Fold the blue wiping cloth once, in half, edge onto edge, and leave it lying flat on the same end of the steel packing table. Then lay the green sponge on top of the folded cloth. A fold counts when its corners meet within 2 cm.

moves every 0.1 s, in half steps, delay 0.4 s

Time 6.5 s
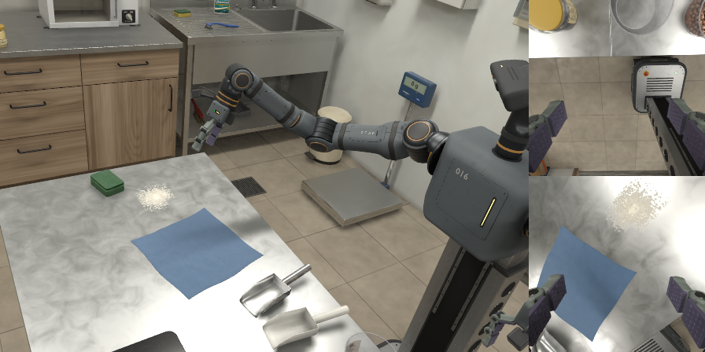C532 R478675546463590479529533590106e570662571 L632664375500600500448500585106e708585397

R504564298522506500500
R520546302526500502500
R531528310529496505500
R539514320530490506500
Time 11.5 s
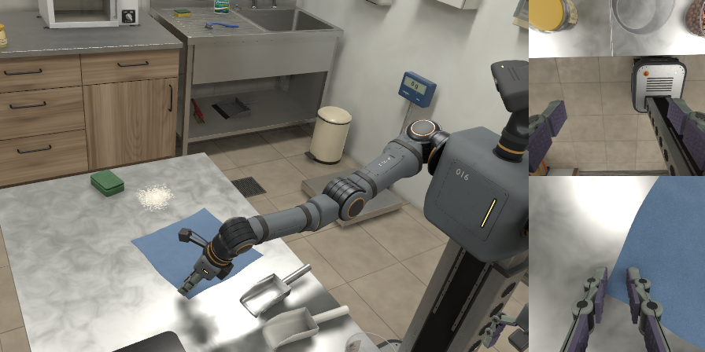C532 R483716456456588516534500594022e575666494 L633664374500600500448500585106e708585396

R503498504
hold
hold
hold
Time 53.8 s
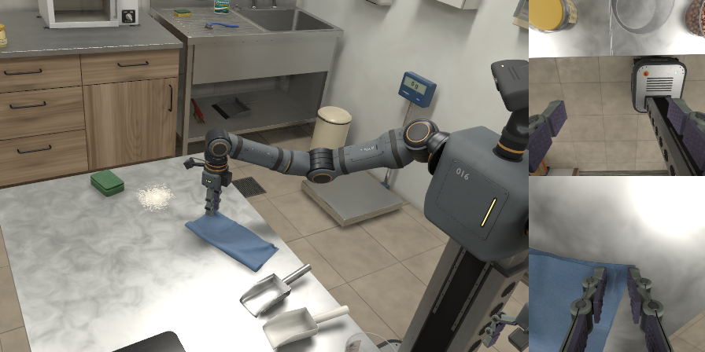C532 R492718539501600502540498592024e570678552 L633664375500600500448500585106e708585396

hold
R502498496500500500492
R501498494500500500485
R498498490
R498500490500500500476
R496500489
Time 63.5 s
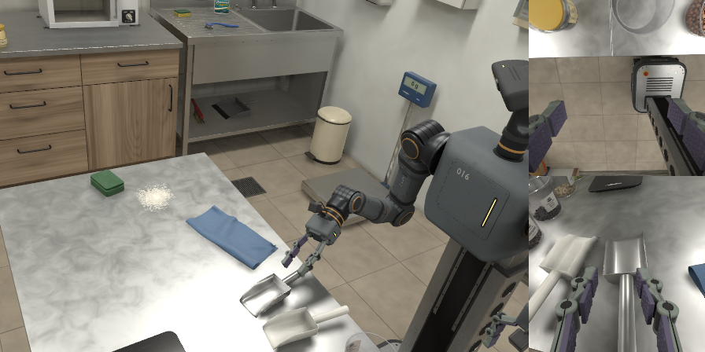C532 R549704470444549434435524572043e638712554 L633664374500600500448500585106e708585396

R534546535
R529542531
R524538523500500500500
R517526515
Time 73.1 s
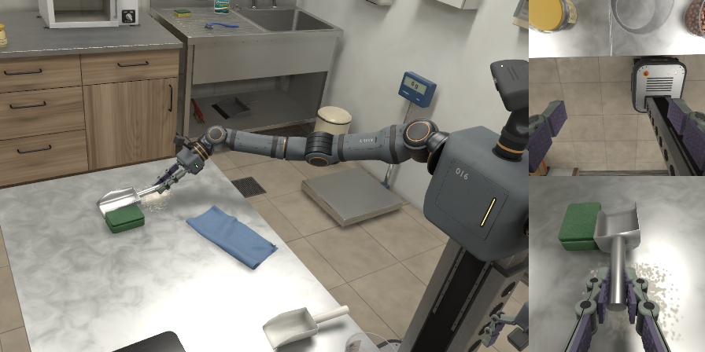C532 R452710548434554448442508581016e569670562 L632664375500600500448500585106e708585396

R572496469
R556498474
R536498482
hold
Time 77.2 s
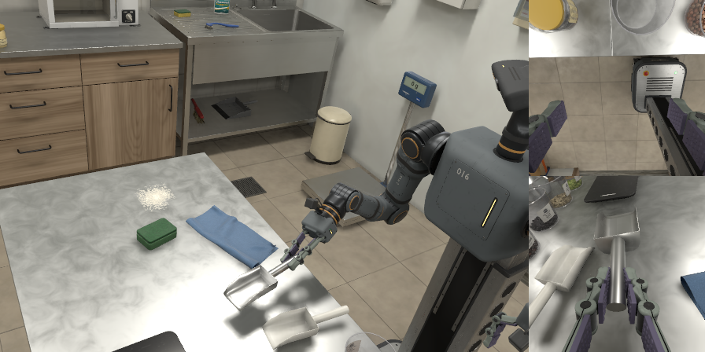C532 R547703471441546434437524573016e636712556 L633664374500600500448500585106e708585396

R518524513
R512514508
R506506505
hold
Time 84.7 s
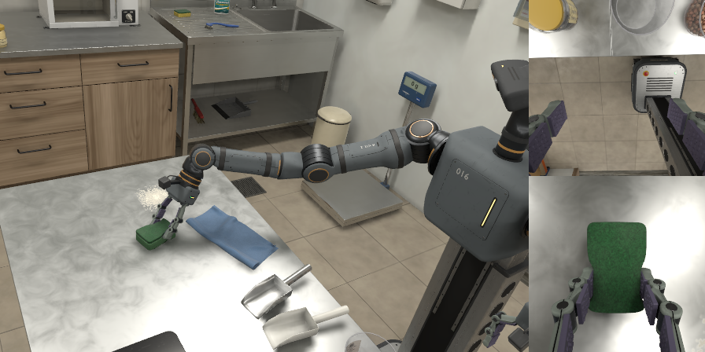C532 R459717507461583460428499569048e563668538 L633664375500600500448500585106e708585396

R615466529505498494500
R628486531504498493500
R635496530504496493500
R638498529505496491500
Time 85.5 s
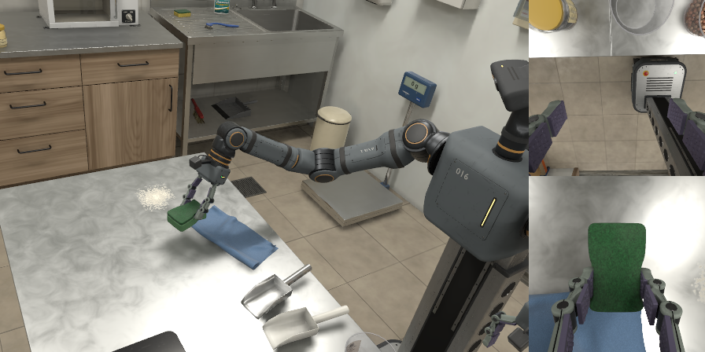C532 R482701513464586464428498569048e573681557 L633664375500600500448500585106e708585396

R597536516506496488500
R564558510503496490500
R538570506499498497500
R518566505
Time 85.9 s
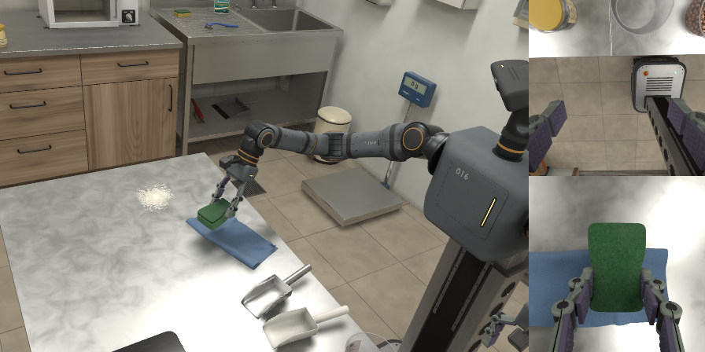C532 R502701518466588466427498568048e583676580 L633664375500600500448500585106e708585396

R510554503497498501500
R505532503
hold
R504504502
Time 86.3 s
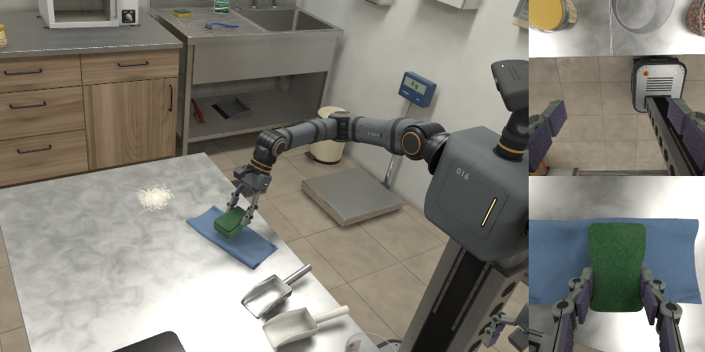C532 R511710519470590468426499567048e589664592 L633664374500600500448500585106e708585396

hold
hold
hold
R504498502500500500535
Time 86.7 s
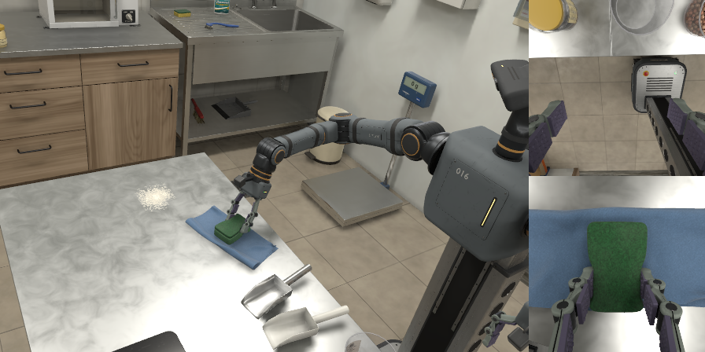C532 R512715520470589466425500567048e590665592 L633664375500600500448500585106e708585396

hold
hold
hold
hold
hold
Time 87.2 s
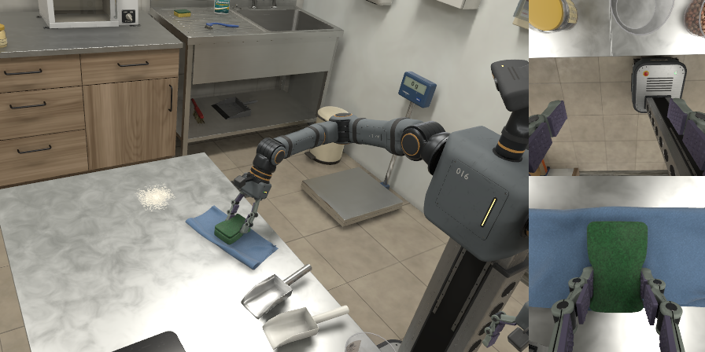C532 R512715520470589466425500567048e590665592 L633664375500600500448500585106e708585396

R502498501
hold
R504484502501500498500
R504456504504500497500
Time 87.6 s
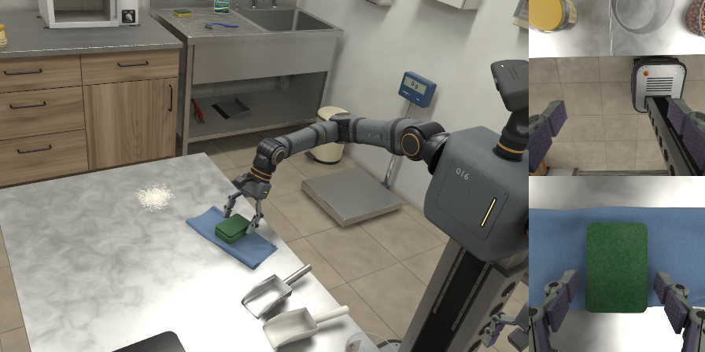C532 R512715520470589466425500567083e590665593 L633664375500600500448500585106e708585396

R506426501504500496500
R507402495
R507386481500500500500
R505378471496500504500
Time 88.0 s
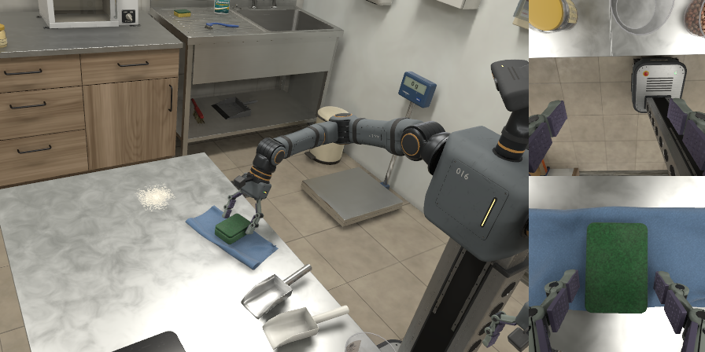C532 R512715520470589466425500567083e590665592 L633664375500600500448500585106e708585396

R505394469493500505500
R505428478
hold
R502486496
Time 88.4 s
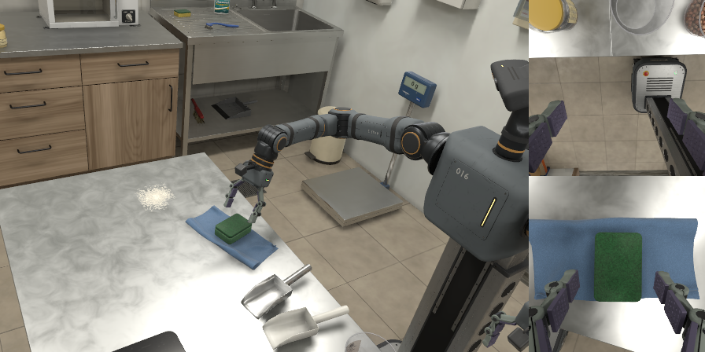C532 R512703519472590468426500567083e588660592 L633664375500600500448500585106e708585396

hold
hold
hold
hold
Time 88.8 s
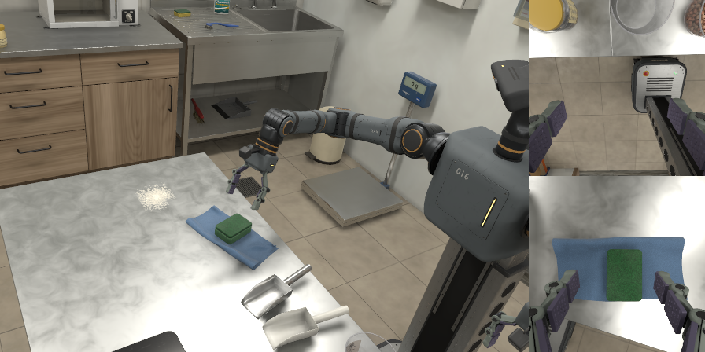C532 R513689515470589466426500567083e585660590 L633664375500600500448500585106e708585396

hold
hold
hold
hold
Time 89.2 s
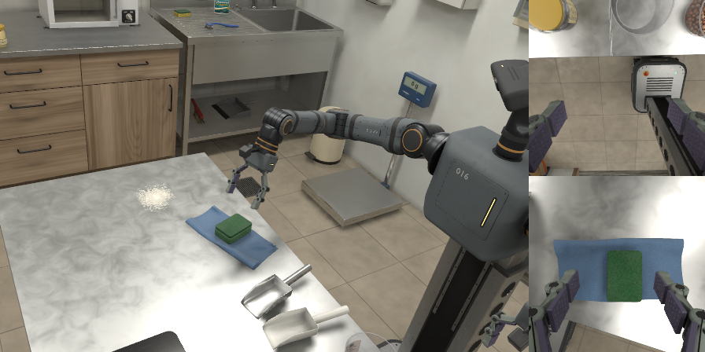C532 R512689515470589465426501567083e585661590 L633664375500600500448500585106e708585396

hold
hold
hold
hold
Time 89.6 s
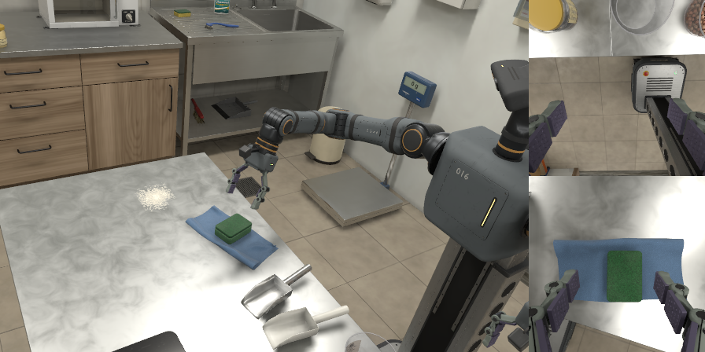C532 R512689515470589465426501567083e585661590 L633664375500600500448500585106e708585396

hold
hold
hold
hold
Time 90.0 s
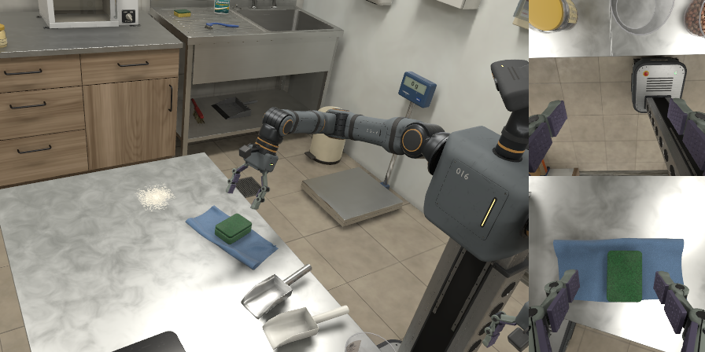C532 R512689515470589465426501567083e585661590 L633664375500600500448500585106e708585396

done
